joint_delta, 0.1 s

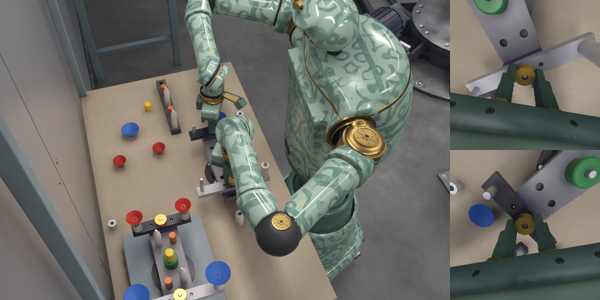R joints 108 23 -97 117 -115 100 -99, 380 -50 111, 0 0 -100, 32 95 0, 27. L joints 106 44 -95 132 -119 104 117, 354 148 109, -1 -1 -100, -87 48 0, 27. Torso joints 306. Base. Camera 503 857 1223, -10 -59 -80, -99 16 1

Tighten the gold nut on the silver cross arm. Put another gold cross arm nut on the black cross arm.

R475504530501471536778473 L546499456503532457226473 T499 B500500500
